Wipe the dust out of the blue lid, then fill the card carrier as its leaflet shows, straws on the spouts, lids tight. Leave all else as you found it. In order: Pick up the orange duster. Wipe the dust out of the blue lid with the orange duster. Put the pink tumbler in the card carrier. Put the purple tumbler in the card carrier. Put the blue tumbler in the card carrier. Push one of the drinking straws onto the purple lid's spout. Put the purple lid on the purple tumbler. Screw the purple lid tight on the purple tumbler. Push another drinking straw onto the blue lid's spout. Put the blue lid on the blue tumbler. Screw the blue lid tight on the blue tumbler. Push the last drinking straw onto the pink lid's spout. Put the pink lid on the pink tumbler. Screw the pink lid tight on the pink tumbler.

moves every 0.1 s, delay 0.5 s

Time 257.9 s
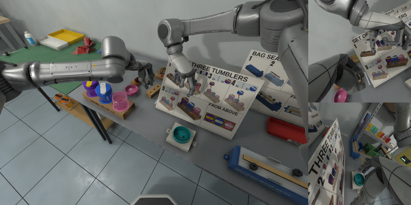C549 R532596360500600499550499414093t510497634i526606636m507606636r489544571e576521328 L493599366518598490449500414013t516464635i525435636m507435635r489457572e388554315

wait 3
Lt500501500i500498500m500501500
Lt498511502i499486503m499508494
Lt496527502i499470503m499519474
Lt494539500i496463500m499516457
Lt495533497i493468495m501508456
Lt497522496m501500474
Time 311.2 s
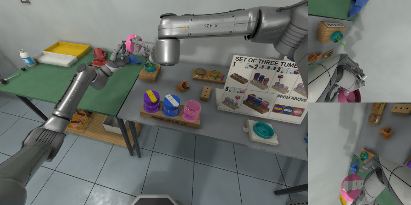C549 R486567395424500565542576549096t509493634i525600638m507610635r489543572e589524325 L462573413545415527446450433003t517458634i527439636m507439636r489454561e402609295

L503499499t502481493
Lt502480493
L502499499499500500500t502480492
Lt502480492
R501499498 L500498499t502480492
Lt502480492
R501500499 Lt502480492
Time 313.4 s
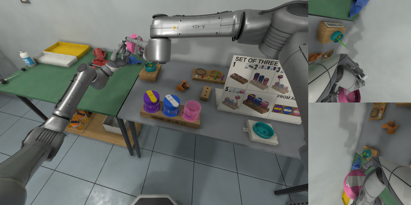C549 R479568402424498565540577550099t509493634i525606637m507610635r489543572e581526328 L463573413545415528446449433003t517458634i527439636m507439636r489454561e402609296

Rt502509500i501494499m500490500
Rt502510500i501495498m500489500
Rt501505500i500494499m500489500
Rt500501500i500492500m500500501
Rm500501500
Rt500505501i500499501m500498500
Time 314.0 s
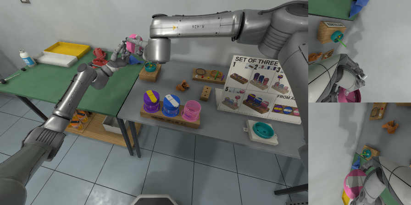C549 R479568402424497565540577550088t510500634i525604637m507603635r489543572e581526328 L463573413545415528446449433003t517458634i527439636m507439636r489454561e402609296

Rt501515500i499495500m500493499r500500498
Rt502524499i499490500m500489499r500500497
Rt502526499i499487500m500487499r500500497
Rt501525498r500500497
Rt501525498i499486500r500500497
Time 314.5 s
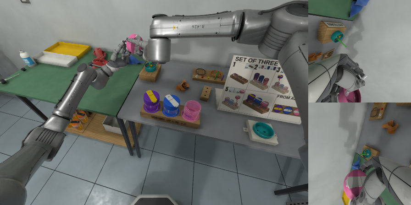C549 R479568402424498565540577550079t511503634i526597635m507598635r489543572e581526328 L463573413545415528445449433003t517458634i527439636m507439636r489454561e402609296

Rt501525498r500500497
Rt501525498r500500497
Rt501525498r500501497
Rt501525498r500501497 Lt503483494i498507498m499509496
Rt501525498r500501497 Lt501493497i499503499m500504498
Rt501525498 L501499499501499500500t500501500i500500499m501500500
Rt501525498r500501498 Li500499500m500499500
Rt501525498 Lm500499500
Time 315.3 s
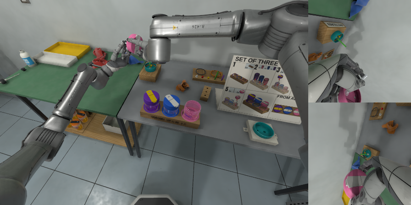C549 R479568402424497565540577550076t511505634i526597635m507597635r489543565e581526328 L463573413545415528446449433003t517458634i527439636m507439636r489454561e402609296

Rt501525498r500502499 L501498498t500500499i500499500m500499500
Rt501525498 Lt500502500i500498500m500498500
Rt501525498 Lt499506499i500494499m500494499r500501502
Rt501525498 Lt498509500i499492499m500491499r500502505
Rt501525498 L499502498t498511500i499491500m500490500r500503507
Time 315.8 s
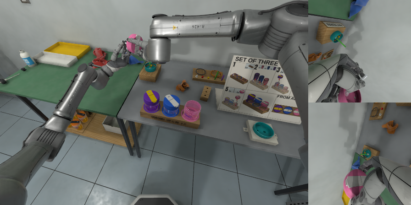C549 R479568402424497565540577550076t511505634i526597635m507597635r489545561e581526328 L463573413544415528446450432007t517460635i527437636m507437636r489454561e403610296

Rt501525498i498486500 L496507496t498511500i499491500m500490500r500502507
R502499498t501525498 L493514493500501500500t498511500i499490500m500490500r500501505
R503499496t501525498 L490520491t498511500i500490500m500490500r500500503
R511499490t501525498 L486526489500500501500t498511500i500489500m500489500r500500502
R519499484t501525498 L484530488501500502500t498511500i500489500m500489500
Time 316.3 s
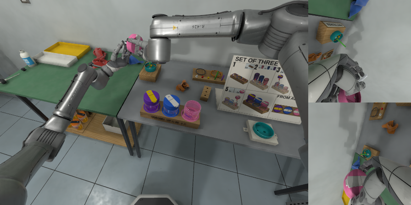C549 R479568402424497565540577550076t511505634i526597635m507597635r489547560e581526328 L463573413544415528446450432021t516467634i526430635m507430635r489455564e403610295

R520499483t501525498 L487523487503501506500t498511500i500489500m500489500
R514499487t501525498 L492513487505501510500t498511500i500489500m500489500
R507500493t501525498 L494504487507501514500t498511500i500489500m500489500
Rt501525498 L496498488508502517500m500494500
Rt501525498 L498495489509502518500
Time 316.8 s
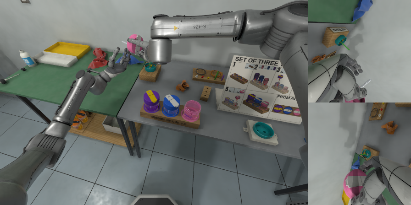C549 R481568400424498565540577550076t511505634i526597635m507597635r489547560e583526327 L458582410545415528446449433050t513482634i526416636m507415635r489457571e403614291

Rt501525498 L499494488509502518500
Rt501525498 L500494488508502517500
Rt501525498 L500493488508502517500
Rt501525498 L500493488509501518500e479481501
Rt501525498 L500494488509501518500
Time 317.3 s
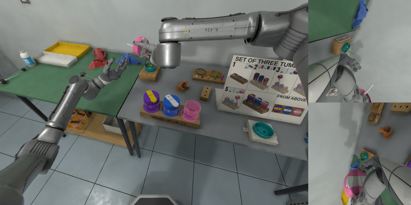C549 R486569395424498565540577550076t511505634i526597635m507597635r489547560e590526325 L454589403564425518456446428085t510499634i526399636m507398636r489457571e395613286

Rt501525498 L499494488508502518500
Rt501525498 L500494487508502518500
Rt501525498 L500493488508502518500
Rt501525498 L501493488508502517500
Rt501525498 L501493488509502517500
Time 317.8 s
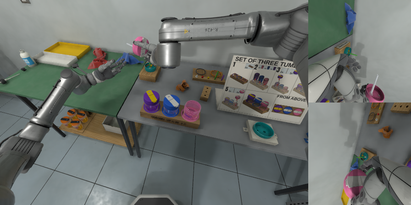C549 R486569395424497565540577550076t511505634i526597635m507597635r489547560e590526325 L454588397583445507470446422085t510500634i526398636m507398636r489457571e386606286

Rt501525498 L501494487509502518500
Rt501525498 L502493487508502518500
Rt501525498 L502493487508502517500
Rt501525498 L502493487508502517500
Rt501525498 L502493487508502518500
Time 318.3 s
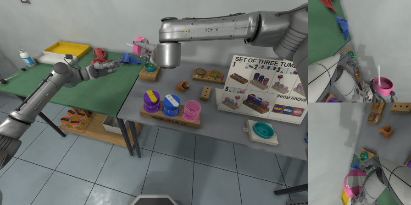C549 R486569395424497565540577550076t511505634i526597635m507597635r489547560e590526325 L454586390597476497486451414085t510500634i526398636m507398636r489457571e374593284

Rt501525498 L502493487508502518500
Rt501525498 L503494487508502517500
Rt501525498 L503493487509502517500
Rt501525498 L503494486509502518500
Rt501525498 L503494486508502518500
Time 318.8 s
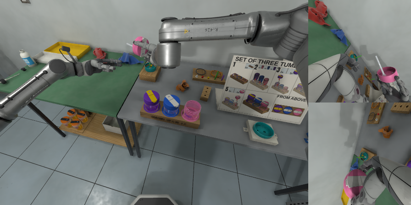C549 R486569395424497565540577550076t511505634i526597635m507597635r489547560e590526325 L455585385600506493496461408085t510500634i526398636m507398636r489457571e367583283

Rt501525498 L504494486508502517500
Rt501525498 L504494487508502517500
Rt501525498 L504494487508502517500
Rt501525498 L504494486508502517500
Rt501525498 L504495486508502517500
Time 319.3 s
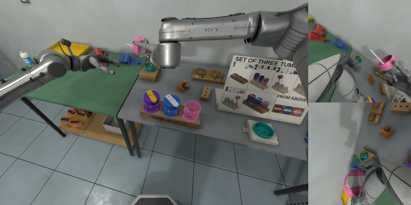C549 R486569395424497565540577550076t511505634i526597635m507597635r489547560e590526325 L455583378592539494503476403085t510500634i526398636m507398636r489457571e361572281

Rt501525498 L503496489506501514500e500490504
Rt501525498 L502496492505501510500
Rt501525498 L502497495
Rt501525498 L502499497501501502500
Rt501525498
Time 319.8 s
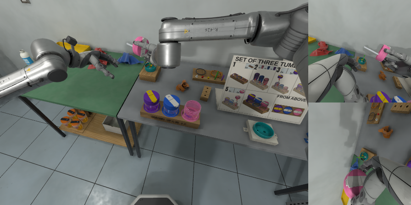C549 R486569395424497565540577550076t511505634i526597635m507597635r489547560e590526325 L455582372575566499506492400085t510500634i526398636m507398636r489457571e360566281

Rt501525498 L501499499
Rt501525498
Rt501525498 B499496503
Rt501525498 B496489510
Rt501525498 B493479519
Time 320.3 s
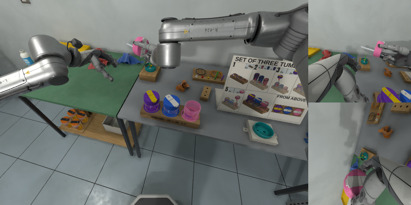C549 R486569395424498565540577550076t511505634i526597635m507597635r489547560e590526325 L455582369564577503505500400085t510500634i526398636m507398636r489457571e359562282

Rt501525498 B490468526
Rt501525498 B487459534
Rt501525498 B485451541
Rt501525498 B483445547
Rt501525498 B482439551
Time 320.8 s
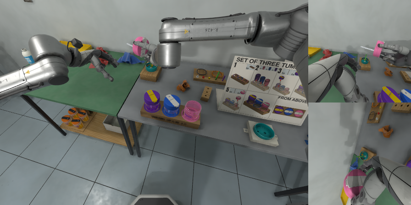C549 R487569395424498565540577550076t511505634i526597635m507597635r489547560e591526324 L456582369564576503504500400085t510500634i526398636m507398636r489457571e361562282

Rt501525498 B481436554
Rt501525498 B481433556
Rt500525498 B480433557
Rt500525498 B481434556
Rt500525498 B481437553
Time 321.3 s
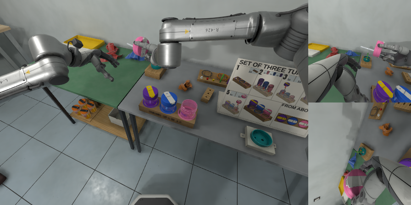C549 R487569395424498565540577550076t511505634i526597635m507597635r489547560e591526325 L456582369564577503504500400085t510500634i526398636m507398636r489457571e360562282

Rt500525498 B482441549
Rt500525498 B484447545
Rt500525498 B486454539
Rt500525498 B488463532
Rt500525498 B491472524
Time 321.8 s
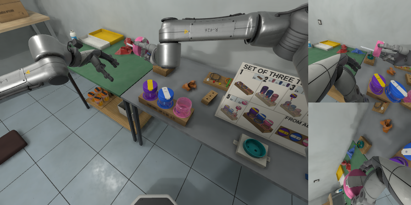C549 R486569396424497565540577550076t511505634i526597635m507597635r489547560e590526326 L455581369564577503504500400085t510500634i526398636m507398636r489457571e359562283

Rt500525498 B495482515
Rt500525498 B497492507
Rt500525498
Rt500525498
Rt500525498
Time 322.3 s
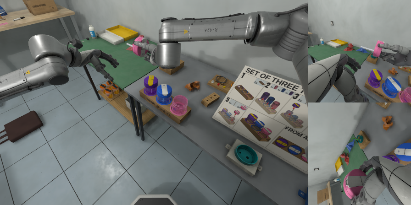C549 R486569396424497565540577550076t511505634i526597635m507597635r489547560e589526326 L455581369564577503504500400085t510500634i526398636m507398636r489457571e358562283

R502498498t500525498
Rt500525498
Rt500525498
Rt500525498
Rt500525498
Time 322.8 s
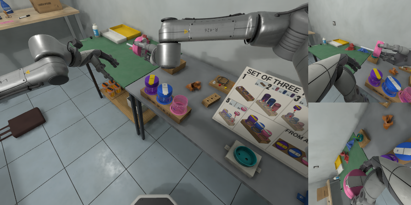C549 R486569395424498565540577550076t511505634i526597635m507597635r489547560e590526325 L455582369564577503504500400085t510500634i526398636m507398636r489457571e360562282

Rt500525498
Rt500525498
R503499498500499499500t500525498 L503500498
R506500496499498496500t500525498 L507501496501498499500
R510501493498496492500t500525498 L511503493501496497500
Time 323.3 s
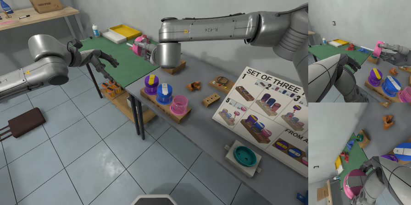C549 R486569395424498565540577550076t511505634i526597635m507597635r489547560e590526325 L455582369564577503504500400085t510500634i526398636m507398636r489457571e359562282

R515503489498494487500t500525498 L517505490502494496500
R518503487498492484500t500525498 L521507488502493495500
R519504487497491483500t500525498 L523508487503493494500
R519504487496491483500t500525498 L523508487503493494500
R519504487496491482500t500525498e504475490 L522509487502493494500
R518504487497491482500t500525498e503476490 L522509487502493494500
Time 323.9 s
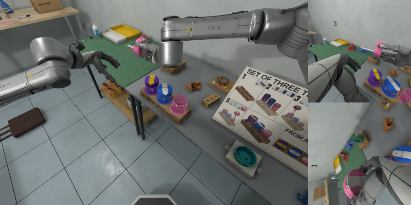C549 R489570393422505562544574550076t511505634i526597635m507597635r489547560e593521323 L458583368566575506508501400085t510500634i526398636m507398636r489457571e361568282

R517503488497491482500t500525498 L523508487503493494500
R517504487496491483500t500525498 L523508488503492494500
R518504487496491483500t500525498 L523509488503492494500
R518504487497491482500t500525498 L523509487503493495500e528534500
R517504487497491482500t500525498 L523508487502493495500e529531500
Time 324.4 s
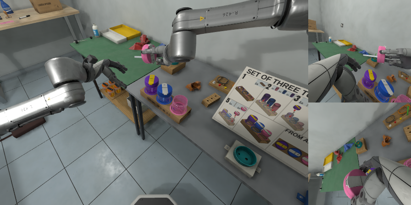C549 R498574386419533548557561555076t511505634i526597635m507597635r489547560e596509317 L469587362572567518522504402085t510500634i526398636m507398636r489457571e368587283

R516504487497492482500t500525498 L522508487502492494500e531532498
R516505487497492482500t500525498 L522509488502492494500
R515505487496491483500t500525498 L523509488503493494500
R515505487496491483500t500525498 L523508487503493494500
R516505487497492483500t500525498 L523508487503493494500
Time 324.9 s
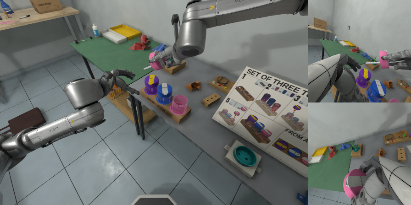C549 R506577380426558534564546561076t511505634i526597635m507597635r489547560e598502314 L480591357575559531534506406085t510500634i526398636m507399636r489457571e379602283

R515505486497492482500t500525498 L522509488502493495500e533523490
R515506486497491482500t500525498 L522509488502493494500e532521490
R514505487497491482500t500525498 L522508488503492494500e532520488
R515506487496492482500t500525498 L522508487503492494500e533519487
R514505487496492483500t500525498 L522508487502493494500e532516485
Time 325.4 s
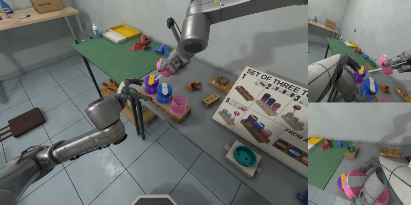C549 R516581373444580520566530569076t511505634i526597635m507597635r489547560e597497311 L491595351575549544547505412085t510500634i526398636m507399636r489457571e397619280

R514506486497491483500t500525498 L522509488502493494500e531515485
R514506487497491483500t500525498 L522509488503493494500e530513485
R512506488497493484500t500525498 L520507489503494495500e526510488
R509504491498495488500t500525498 L515505492502495496500e519506491
R505502494499497492500t500525498 L509503495
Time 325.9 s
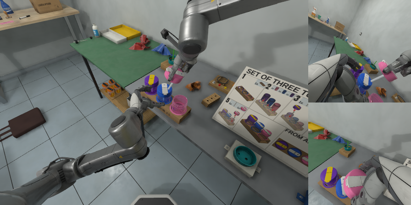C549 R526585366473596507561512578076t511505634i526597635m507597635r489547560e592492311 L504600345572538557561503421085t510500634i526398636m507399636r489457571e418632272

Rt499525498 L503501497500499499500
Rt499525498m501487499 L500500498
Rt499525498
Rt499525498
Rt499525498
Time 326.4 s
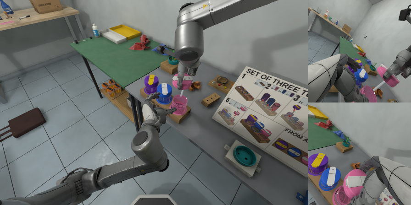C549 R533589360498600500552501585076t511505634i526597635m507597635r489547560e587489311 L513603341569530567570501428085t510500634i526398636m507399636r489457571e430637266

Rt500525498
R499499498t500525498 L499500499
Rt500525498
R499499498500499500500t500525498
R499499499t500525498 L499499499
R499499499500500500500t500525498
R499500499t500525498
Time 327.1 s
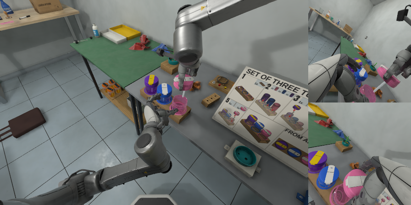C549 R533589360500600500551500586076t511505634i526597635m508597636r489547560e587489311 L514604341568529567570500428085t510500634i526398636m507399636r489457571e430637265

R499504499t500525498 L501504500
R500509499t500525498 L503511502
R500517498t500525498 L507521506
R500524498t500525498e491512511 L509529509e498500499
R500528499t500525498 L511532510e498500500
